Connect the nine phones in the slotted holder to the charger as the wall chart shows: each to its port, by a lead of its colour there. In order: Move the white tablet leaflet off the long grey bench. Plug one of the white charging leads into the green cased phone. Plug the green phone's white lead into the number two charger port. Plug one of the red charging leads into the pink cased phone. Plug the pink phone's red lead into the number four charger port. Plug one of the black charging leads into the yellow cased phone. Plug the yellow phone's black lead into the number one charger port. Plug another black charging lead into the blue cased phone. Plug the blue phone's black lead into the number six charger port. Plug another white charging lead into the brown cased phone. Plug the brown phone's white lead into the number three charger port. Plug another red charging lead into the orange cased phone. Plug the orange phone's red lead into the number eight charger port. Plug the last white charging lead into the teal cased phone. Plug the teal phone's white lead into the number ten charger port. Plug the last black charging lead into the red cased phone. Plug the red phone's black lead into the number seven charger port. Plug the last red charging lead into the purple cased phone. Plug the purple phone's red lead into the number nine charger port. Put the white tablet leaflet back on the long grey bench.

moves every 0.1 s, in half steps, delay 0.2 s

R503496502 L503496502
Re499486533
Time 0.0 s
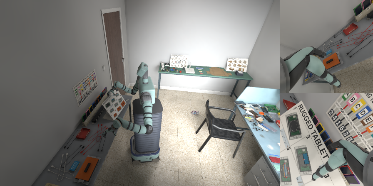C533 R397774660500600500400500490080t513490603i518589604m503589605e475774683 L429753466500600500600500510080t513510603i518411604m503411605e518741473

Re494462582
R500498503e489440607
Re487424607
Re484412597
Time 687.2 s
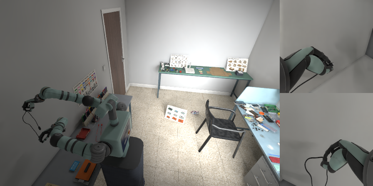C533 R297657441469575442405482527000t515532590i517542591m505537554e390668487 L298731435488531406599500487006t513471604i517451605m503454605e356695409

Lt500501500i500504500m500499500
Lt500493498i500503499m500503499
Lt501485495i500506497m501506497
Lt502480492i500509495m501508496
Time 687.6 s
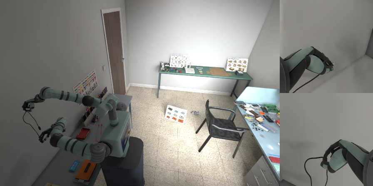C533 R297657441469575442405482527000t515532590i517542591m505537554e390668487 L298731435488531406599500487004t513471605i517454605m503455606e356695409

hold
Li499510496m500508496 B500499500
B500496500
B500492500
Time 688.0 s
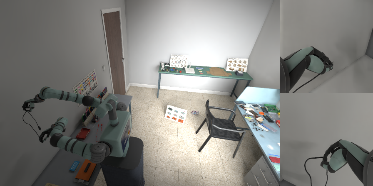C533 R297657441469575442405482527000t515532590i517542591m505537554e390668487 L298731435488531406599500487001t513468604i518454604m503456606e356695409

L505496504499498502500 B499487500
B499483500
L507494508 B499479500
B499475501
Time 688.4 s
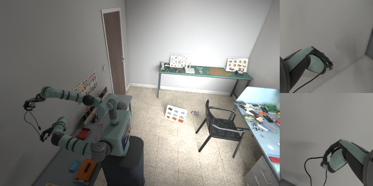C533 R298657446469576442405482527000t515532590i517542591m505537554e392668492 L299731440489531406599500488001t513468604i518453605m503456605e357695415

B498471501
B498468500
B498464500
B498460501
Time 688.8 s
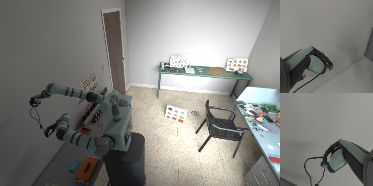C533 R301657458469575442405482527000t515532590i517542591m505537554e395668504 L303731452489531406599500488001t513468604i518453605m503456605e361695427

B498457501
B498453500
B497450500
B497447501
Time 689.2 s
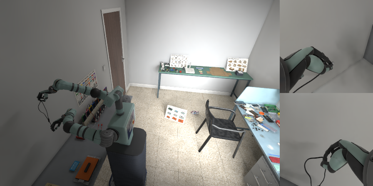C533 R305657473469575442405482526000t515532590i517542591m505537554e398668517 L307731468489531406599500488001t513468604i518453605m503456605e364695440

B497444501
B497441501
B497439501
B497437501
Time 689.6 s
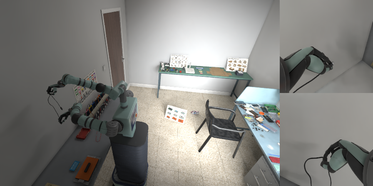C533 R313657500469575442405482526000t515532590i517542591m505537554e406668546 L314731494489531405599500489001t513468604i518453605m503456605e372695469

B497435501
B496433500
B496431500
B496430501
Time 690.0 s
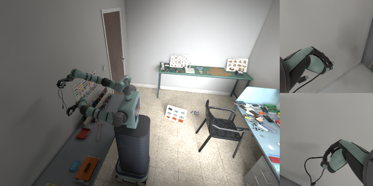C533 R320657527470575442405482526000t515532590i517542591m505537554e414668574 L322731522489531405599500489001t513468604i518453605m503456605e380695497

B496429501
Lt500483493m501509495 B497428501
B497426501
B496426501
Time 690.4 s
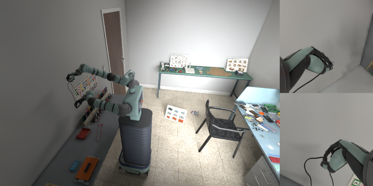C533 R329657558470575442405482526000t515532590i517542591m505537554e422668605 L330731552490531405599500489001t513468604i518453605m502456605e388695527

B496426501
B496426501
B496426501
B496426501
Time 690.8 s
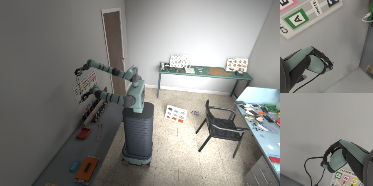C533 R337657590470575442405482525000t515532590i517542591m505537554e430668636 L338731584490531405599500489001t513468604i518453605m501456605e396695559

B496427501
B497429501
B497430501
B496430501
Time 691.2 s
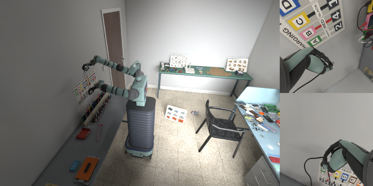C533 R344657617470575441405482525000t515532590i517542591m505537554e436668660 L346731611490531405599500490001t513468604i518453605m501456605e403695582

B496432501
B497434501
B497436501
B497439501
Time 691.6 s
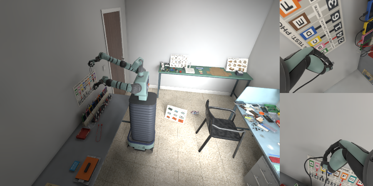C533 R352657650470575441405482525000t515532590i517542591m505537554e445668697 L354731644490531405599500490001t513468604i518453605m501456605e412695619

B497441500
B497443500
B497446501
B497449501
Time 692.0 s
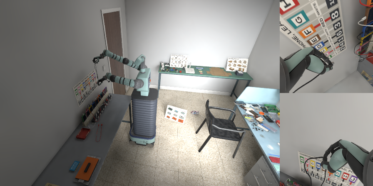C533 R359657676470575441405482525000t515532590i517542591m505537554e451668723 L360731670491531405600500490001t513468604i518453605m501456605e419695645

B497452501
B498455501
B498459500
Lt499483493i499511495m503510495 B498463500
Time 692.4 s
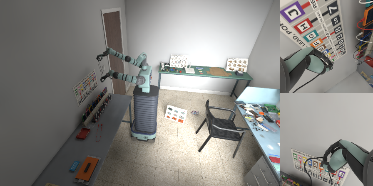C533 R364657696470575441405482524000t515532590i517542591m505537554e457668744 L366731690491530405600500490001t513468604i518453605m501456605e424695666

B498466501
Lm501509495 B499470501
Lm499507496 B499474500
B499478500
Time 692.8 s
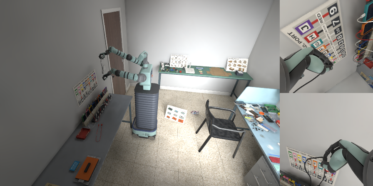C533 R368657711471575441405482524000t515532590i517542591m505537554e460668758 L369731705491530405600500491001t513469604i517454604m505456605e428695680

Li500510496m501509496 B499482500
B499486500
B499490500
B500494500
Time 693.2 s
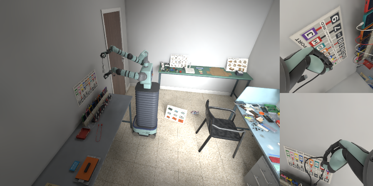C533 R370657719471575441405482524000t515532590i517542591m505537554e462668767 L371731713491530405600500491001t513469604i518454605m503456606e430695689

hold
hold
hold
hold
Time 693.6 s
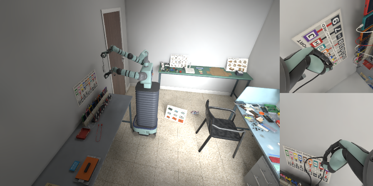C533 R370657720471575441405482524000t515532590i517542591m505537554e462668768 L372731715491531405600500491001t512469604i518454605m503456606e430695690

hold
hold
R506500505 L504498501
R505508504e496512502 L504506501e499510502
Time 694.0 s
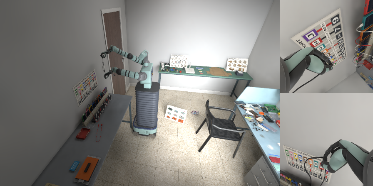C533 R370657720471575441405482524000t515532590i517542591m505537554e462668768 L372731714491531405600500491001t512469604i518454605m503456606e430695690

R504518501e493526502 L503516500e498520503
R503530500e488540506 L502528501t501483493m501510494e495528503
R502538501e483552512 L500536500e493534502
R503546502e475564519 L502544501e492540501
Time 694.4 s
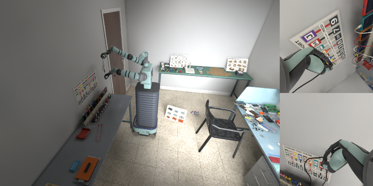C533 R370661720471575441405482524000t515532590i517542591m505537554e461673769 L372736714491531405600500491001t513469604i518454605m502456606e430698690

R505554504e470574522 L502550501e492544504
R506552502498500499500e474572517 L502550501e491540505
R506544502e481560508 L504544501e492536504
R504544501e482558506 L506540499500500500500e490534503
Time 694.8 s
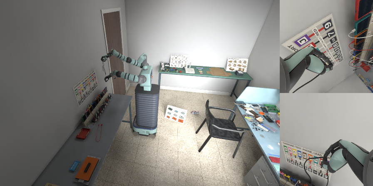C533 R369673720471575441405482525000t515532590i517542591m505537554e455689774 L371748714491531405600500490001t513469604i518454605m501457605e428707691

R506542499e482556506 L506540499e491534505
R504540501e482554503 L503540500t500482493m503510495e491534505
R504540501e483554502 L502538501e489534507
R504544501e481558505 L502542501e491532508
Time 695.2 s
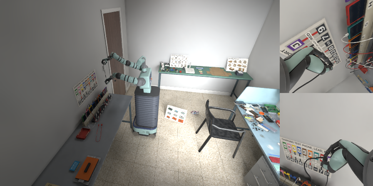C533 R369683720471575441405483525000t515532590i517542591m505537554e450702776 L371758714491531405600500490001t513469604i518454605m501457605e426713691

R504542501e481558505 L503540500e491530508
R504542501e480556502 L504540501500500497500e491530508
R506542499e480558502 L504540501e492528514
R506540499e482556501 L504538501e491528511
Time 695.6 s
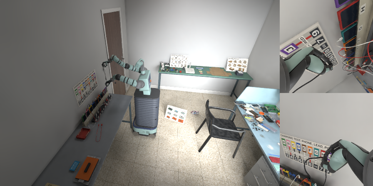C533 R369694720471575441405483525000t515532590i517542591m505537554e446715778 L371768714491531405599499490001t513469604i518455604m502457605e424719692

R504540501e479556501 L504540501e492528514
R506540502e478558498 L503538500e493524515
R507526501e484540498 L503524500e494518513
R508520499e488530498 L504518501500498503500e500516513
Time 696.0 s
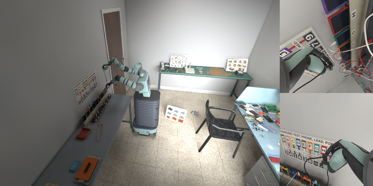C533 R369703720471575441405483525000t515532590i517542591m505537554e441728778 L371778714491530405599499490001t513469604i518455604m502457605e423723695

R508520499e488536496 L507520501e500516513
R507512501e491528493 L504514501e504508514
R507500501502500501500e497512495 L503500500e509496515
Le505496509
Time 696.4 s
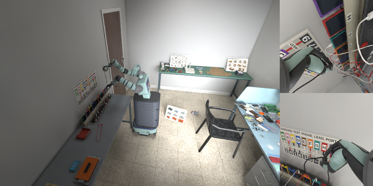C533 R370708720471575441405483525000t515532590i517542591m505537554e439735777 L371782714491531405600500491001t513469604i518455604m502457605e424724698

hold
hold
L500502500500500500500
R499502502
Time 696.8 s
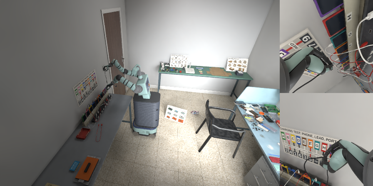C533 R371707720470575441405482525000t515532590i517542591m505537554e439735777 L372781714491530405600500491001t513469604i518455604m502457605e425723699

L502500501
hold
hold
hold
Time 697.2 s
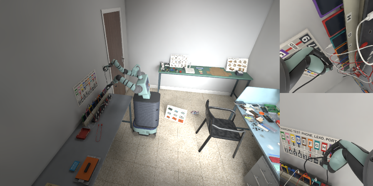C533 R370707720471575441405482525000t515532590i517542591m505537554e439735777 L372782714491530405600500491001t513469604i518455604m502457605e425723699

hold
hold
Re499492514
Re502482530 Le496508499
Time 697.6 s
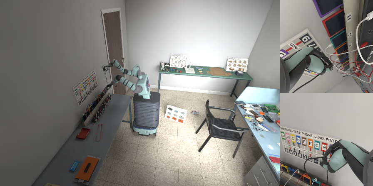C533 R370707720470575441405482525000t515532590i517542591m505537554e439735777 L372782714491530405600500491001t513469604i518455604m502457605e425723699

Re507474536
R504496501e509468533
Re514466531
Re516466528
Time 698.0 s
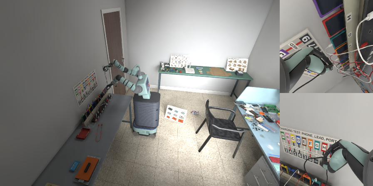C533 R370708720470576442405482525000t515532590i517542591m505537554e440731782 L372782714491530405600500491001t513469604i518455604m502458605e425723699

Re517470524
Re518470516
hold
hold
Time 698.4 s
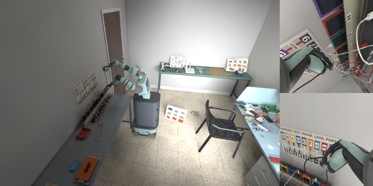C533 R370708720470575441405482525000t515532590i517542591m505537554e444721789 L372782714491530405600500491001t513469604i518455604m502458605e425723699

Lt501481492m502509495
hold
hold
Lt500486495i499506497m503507496
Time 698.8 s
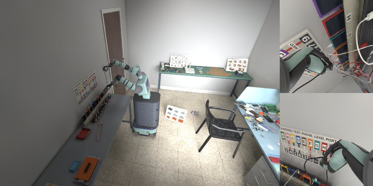C533 R370707720471575441405482525000t515532590i517542591m505537554e444720789 L372782714491530405600500491000t513469604i518455604m501458605e425723699

Lt500496499i500502499m501502499
Lt500501500i500499500m499500500
Lt500501500i500499500m499499500
Lt500502500i500498500m499498500
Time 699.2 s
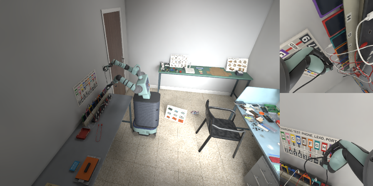C533 R370707720471575441405482525000t515532590i517542591m505537554e444720789 L372782714491530405600500491003t513471605i518454605m502457606e425723699

Lt500502500i500498500m500497500
Lt500506499i500494500m499492499
Lt500510500i500488501m500486500
Lt500507500i500490501m501487500
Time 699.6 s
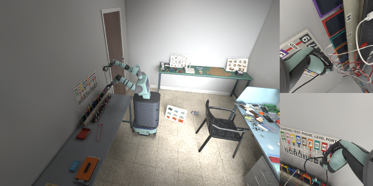C533 R370708720471575441405482525000t515532590i517542591m505537554e444720789 L372782714491530405600500491009t513474604i518451604m501453605e425723699

Lm502492500
Lm502497500
Lt500501500
Lm501500500
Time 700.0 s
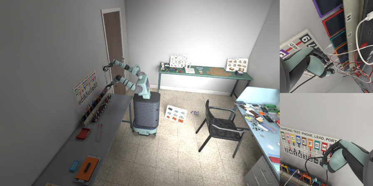C533 R370708720471575441405482525000t515532590i517542591m505537554e444720789 L372782714491530405600500491027t513480604i518441605m502440605e425723699

hold
L503496500500502500500
L505494507502508501500
L507490511502514501500
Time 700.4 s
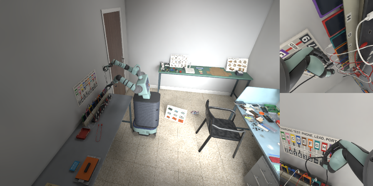C533 R370708720471576441405482525000t515532590i517542591m505537554e444720789 L372782714491530405600500490028t513481604i518441605m503440605e425723698

L507490511500516500500
L507490508500514500500
L505494504500508500500
hold
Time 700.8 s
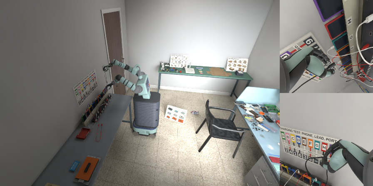C533 R370707720471576441405482525000t515532590i517542591m505537554e444720789 L372780716481531407598500480028t513481604i518441605m503440605e425722697

hold
hold
hold
R504496501 L501502496502494501500t500497500i500503500m500503500
